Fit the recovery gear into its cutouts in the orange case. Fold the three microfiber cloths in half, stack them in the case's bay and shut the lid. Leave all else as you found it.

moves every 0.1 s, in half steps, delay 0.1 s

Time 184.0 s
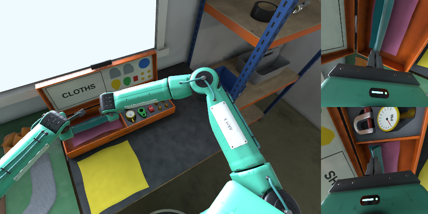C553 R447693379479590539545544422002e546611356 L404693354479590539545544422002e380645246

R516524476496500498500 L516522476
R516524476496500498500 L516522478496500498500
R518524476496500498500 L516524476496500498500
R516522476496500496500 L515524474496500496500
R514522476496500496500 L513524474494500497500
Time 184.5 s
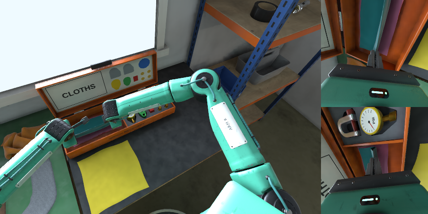C553 R451700372481591535546540421002e547614357 L407700348481591536545541421002e379648243

R512520477496500496500 L512520477494500499500
R512516481496500498500 L512516481496500498500
R511512487496500498500 L508512485496500498500
R507508491 L507508491
L504502496
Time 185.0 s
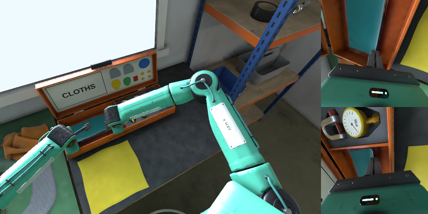C553 R453706367483593532547536419002e547616358 L410706342483593532546536419002e379650241

hold
hold
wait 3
R506500499 L506498499
hold
hold
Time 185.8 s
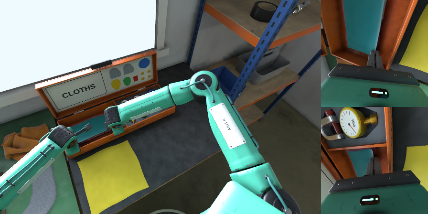C553 R454707367483594531547535419002e548616358 L410707342483593531546535419002e379650241

hold
R502498500500500500514 L502498500500500500514
R502498500500500500513 L502498500500500500513
hold
hold
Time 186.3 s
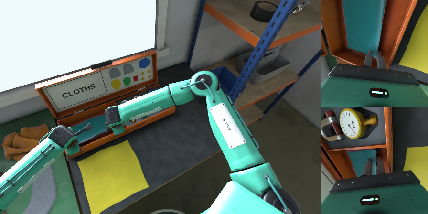C553 R454707367483594531547535419015e548616358 L411707342483594531546535419015e379650241

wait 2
R505486493 L503486494
R507472489 L505474489
R511458487498500500500 L509460487498498498500
R511452487496500498506e510474499 L509452487496498498506e496474504
R511450489494500497500e508474497 L509448489494500497500
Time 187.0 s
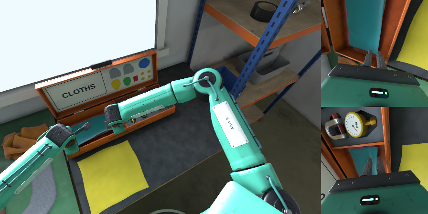C553 R455700365484594530547535419015e549613358 L412701340484594530547534419016e378648240

R509450487491500495508e508478497 L509448487491500495504
R510450485489500493500 L510448483489500495500
R510450483487500493505 L510448481489500495505
R508458485489500495500 L508460485489500495500
R507470489494500497500 L507472491491500495500
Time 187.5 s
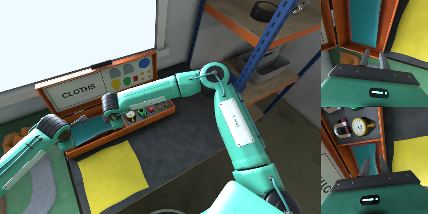C553 R457688361488597522548525416030e552606357 L413688336488597523548526416030e377641241

R506484495496500498500 L506486495
L504494498
hold
hold
R512498483498502498504 L510500483498500500504
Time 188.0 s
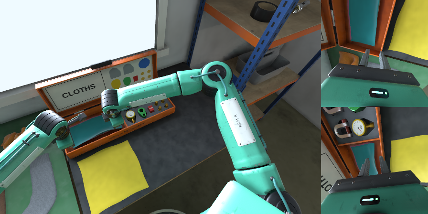C553 R458684360490598519549522415030e553605357 L414685335490598519549522415030e378639242

R522500463496502496510 L523500465494502499510
R531502447492502497500 L533502448492502497500
R538506436489502495504 L538504438489502495503
R539510432489502495500e510496501 L539508434489502495500
R537512432489502495500 L540510436489502495500
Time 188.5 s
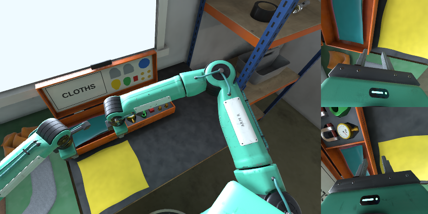C553 R465686348493599513548514413044e556604358 L421686323493599513548515413043e376640238

R537512434489502495500 L540512436489502493500e494500481
R537516434489500495500 L538516436489502493500
R539522432489500493500 L537522432489500495500
R537530434489500493500 L539530432489500495500
R531538447492500497500 L531538447491500495500
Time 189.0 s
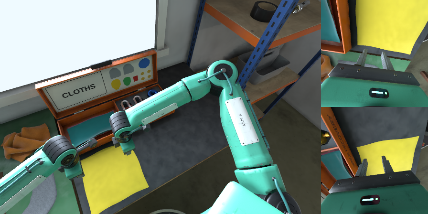C553 R475691329499600503547503412044e558604358 L431691304498600504548504412043e374642231

R522544461496500498500 L522544463
R514542476 L514542478
R507536489 L507534489498500500500
R504520496e496508502 L504518496
hold
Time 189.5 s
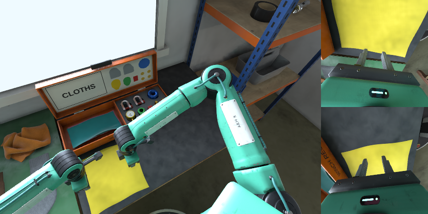C553 R479702322500600500547500412044e556610359 L435702297500600500548500412043e374647228

hold
hold
R504506500 L502504500
R504514500 L504512500
R504520498 L504522498
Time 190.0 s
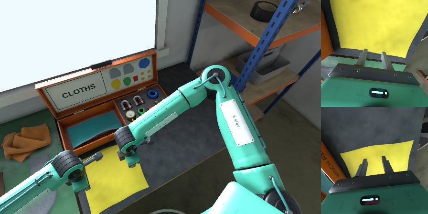C553 R479703322500600500547500412044e555610359 L435703297500600500548500412043e374647227

R504524498 L504526498
R504528498 L504528498
R504526498 L504526500
R504520500 L502520500
R504514500500500500500 L502514500
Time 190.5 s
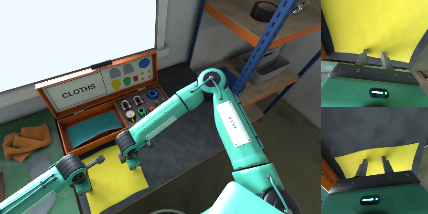C553 R479710321500600500547500412044e554615360 L436711297500600500548500412043e375651227

hold
R502502498
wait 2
R502502498500500500495 L502502500500500500495
hold
R502502498500500500495
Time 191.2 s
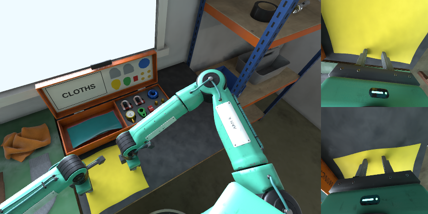C553 R479711321500600500547500412044e553616360 L436711297500600500548500412039e375652227

hold
R502502500500500500494 L502502500500500500494
hold
hold
hold
R502502500500500500495 L502502500500500500495
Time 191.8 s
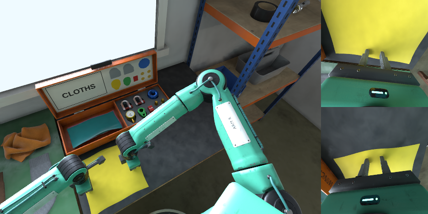C553 R479711321500600500547500412034e553616360 L436711297499600500548500412033e375652227

hold
hold
hold
R502502498500500500494 L502502498500500498494
hold
L502502500500500500500
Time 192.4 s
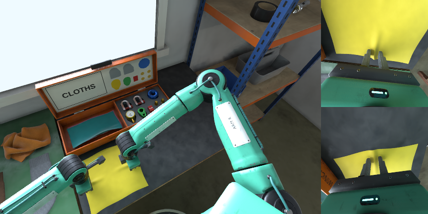C553 R479711321500600500547500412024e553616360 L436711297500600500548500412023e375652227

hold
R502502500500500500495 L502502498500500500495
hold
hold
hold
R502502500500500500494 L502502500500500500495
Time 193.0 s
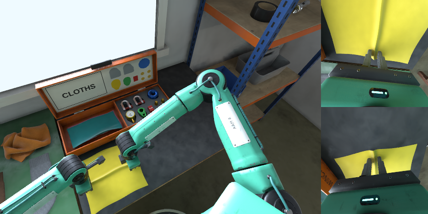C553 R479711321501600500547500412019e553616360 L436711297500600500548500412018e375652227

hold
hold
hold
R502502498500500502496 L502502498500500500495
hold
hold
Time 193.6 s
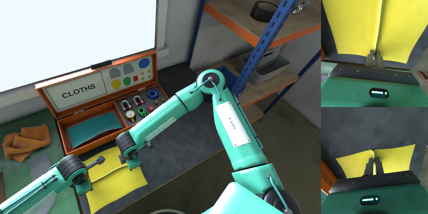C553 R479711321500600500547500412009e553616360 L436711297500600500548500412008e375652227

hold
R502502500500500500497 L502502500500500500497
hold
R502502500500500500505 L502502500500500500505
hold
R502502500500500500497 L502502498500500500497
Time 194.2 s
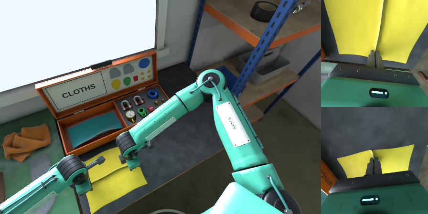C553 R479711321500600500547500412005e553616360 L436711297500600500548500412005e375652227

hold
hold
hold
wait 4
R502492500 L502492500
R504478500 L502480500
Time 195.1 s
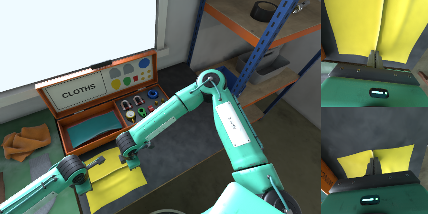C553 R479711321500600500547500412002e553616360 L436711297500600500548500412002e375652227

R504462500 L502462498
R504448500e512468497 L502448496
R504440500e512464495 L502440496
R502436500e514466495 L502436498
R502432502e515468494 L502434498e499466506
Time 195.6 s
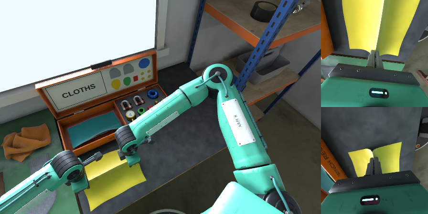C553 R479699321500600500547500412002e556609359 L436699297500600501548501412002e374647227

R502428500e515466494 L500432500
R502432500e513468493 L500430502
R502436502e513472493 L500434502
R500442504e514476495 L498442504
R499450508e510478495 L497450508
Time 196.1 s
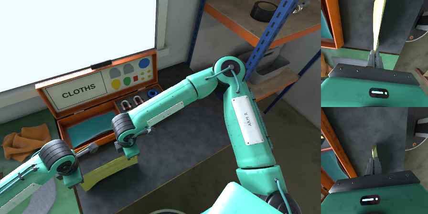C553 R479682322500600500548500412002e561599357 L435683297500600501548500412002e373639229

R494456517502498500500 L492454519502500502500
R487458530506498501500 L485456530504498504500
R480462542509498505500 L478462540507498505500
R475462551511498505500 L471462549511498507500
R470464559511500507500 L468464558513498507500
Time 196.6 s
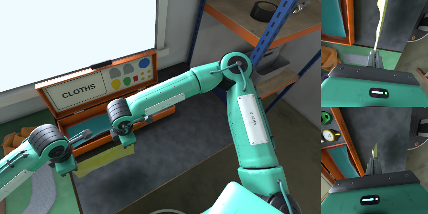C553 R475669330498600504549505413002e563594356 L431669305498600504548505413002e374633232

R466466564513500507500 L464468562513498507500
R465472568515498506500 L462472564513498509500
R465478566515498506500e485494494 L462478564515498508500e508488521
R468488564513498507500e483498496 L464486564513500509500e508490521
R468492562513500507500 L466490562513500509500
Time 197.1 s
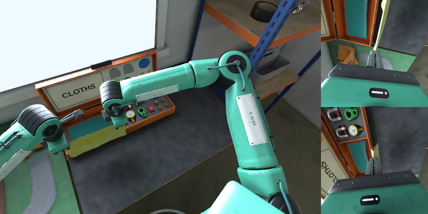C553 R465662347492598515549518415002e561592354 L421662323492598516549518415002e376630238

R468498562515500506500 L468496562513500509500
R466500564515500506500 L468500562515500508500
R465498566515500508500 L466500564515500508500
R465498568515500508500 L467500566515500508500
R465502566515500508500 L467502566515498508500
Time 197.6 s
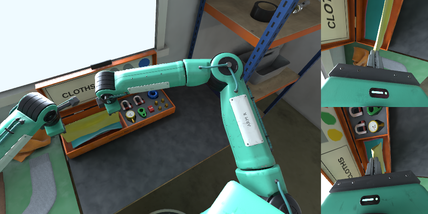C553 R455661365486595527548531418002e556594354 L411662341485595527547531417002e378630244

R466504564515500508500 L469502566515500508500e510500523
R468504562515500508500 L470502561515500508500
R472504555513500507500 L472500555513500507500
R477506547511500507500e476514499 L477502549511500505500
R478508540509500505500e476514497 L480508542509500505500
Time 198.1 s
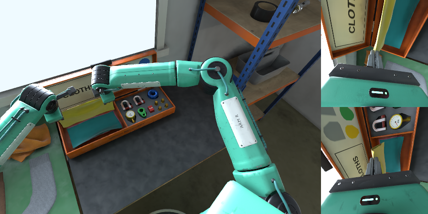C553 R446662382480590538545543422002e550598354 L402662357480590538545543422002e381630250

R481518532506500503500 L485522532507500505500
R487534526504500504500 L486538524504500504500
R490546517 L490546519
R495548513502500502500 L495546515
R499538508 L499536506502500502500
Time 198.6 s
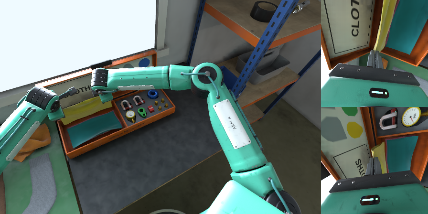C553 R441670389478588541544547423002e545604354 L398670365478588541544547424002e383635254

R502524504 L500522502
R502510500 L502510500
hold
R504498500
hold
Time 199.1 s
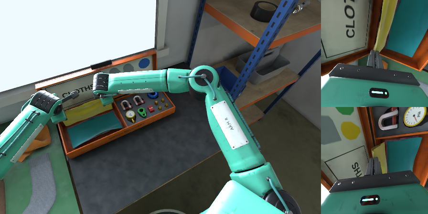C553 R441676391478588542544548424002e543607354 L397677366477588542544548424002e383638254

hold
hold
hold
hold
hold
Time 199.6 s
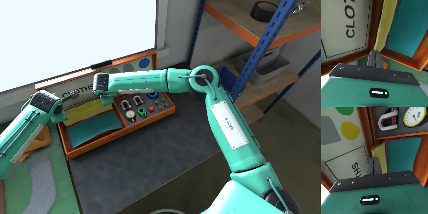C553 R441676391478588542544548424002e544607354 L397676366477588542544548424002e383638254

hold
hold
hold
hold
hold
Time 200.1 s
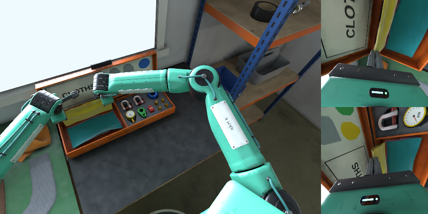C553 R441676391478588542544548424002e544607354 L397676366477588542544548424002e383638254

hold
R504504498 L504504496
R506510495 L504512496
R505518493 L503518494
R507522491 L505522489
R511524487 L508524485
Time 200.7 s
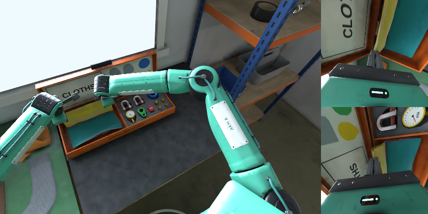C553 R441679390478588542544548424002e544608355 L398679365477588542544548424002e383639253

R512522483 L512522481
R514520478 L513520474498500500500
R515520474498498498500 L515520472498500498500
R517520474 L517522472498500498500
R519522474498500498500 L515522474498500498500e495504488
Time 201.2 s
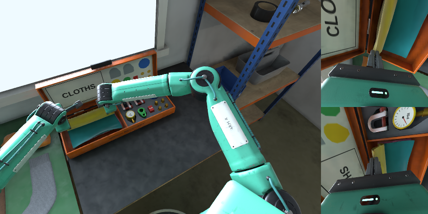C553 R444685385478588541545547424002e546610356 L400686360478588541544547424002e381642249

R518524476 L515522474
R516524478496502498500 L516520476498500498500
R516524478 L514522476496500498500
R514524476498500498500e498504500 L511522475496500498500
R516522476498500498500 L513522474496500498500
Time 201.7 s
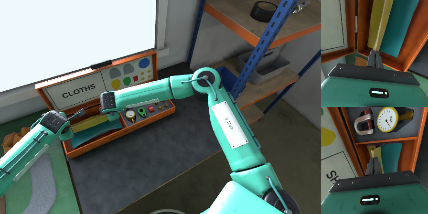C553 R448692379479590539545544422002e547612357 L404692353479590539545544423002e380644246

R515520474496500498500 L514522476496500498500
R516522476494500497500 L514522476496500498500
R516524478494500497500 L514524476494500499500
R516524476494500497500 L514526476492500497500
R516522476494500497500 L516524478492500497500
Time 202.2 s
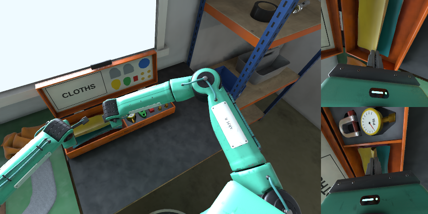C553 R451699372481592535546540421002e548613357 L407699347481592536546540421002e379647243

R514518478494500497500 L514520478494500497500
R512516481494500497500 L510516481494500497500
R510510485494500497500 L507512487494500497500
R507506491 L505508491
R506504497
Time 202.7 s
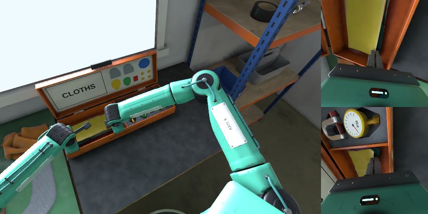C553 R454705367484594529547533418002e548616358 L410705342485594529547533418002e379649242

hold
hold
hold
R502498500500500498515 L502498498500500500515
R502498500500500498513 L502498498500500500513
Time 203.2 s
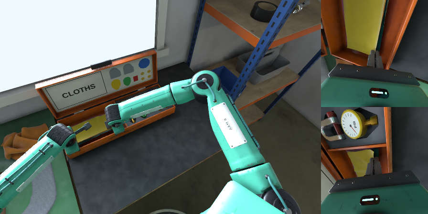C553 R454705366484594529547533418005e549616358 L410706342485594529547533418003e379649242

R502498498500500500500
hold
hold
hold
R503486494 L505486493
R507472487 L509472489498498500500
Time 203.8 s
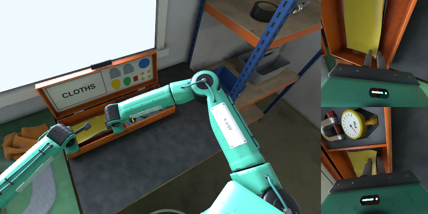C553 R454705366485595529547532418015e548616358 L410706341485595529547533418015e379649241

R508460485498500500500 L508458485
R508452485496500498503 L508452485496500498505
R509448487494500497500 L508448485494500497500
R508448485491500495507 L511446487492500497505
R508446483491500495500 L510446485491500495500
